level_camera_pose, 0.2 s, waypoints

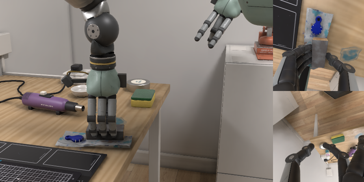R 243 170 1053, -32 93 19, -50 1 -87, 23, tips 0 -21 145, 23 102 129, 0 19 147, -23 103 129. L -78 328 744, 0 100 0, 4 0 100, 35, tips 0 28 145, 23 -25 146, 0 -25 146, -23 -24 147. Camera 366, 0 31 95, 100 1 0
R561542513468593519450501413023t500500500i500500500m500500500r500500500 L480582436500600500504500600035t500500500i500500500m500500500r500500500

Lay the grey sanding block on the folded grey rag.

L480581436500600500504500600021t500486496i500506498m500505499r500507498
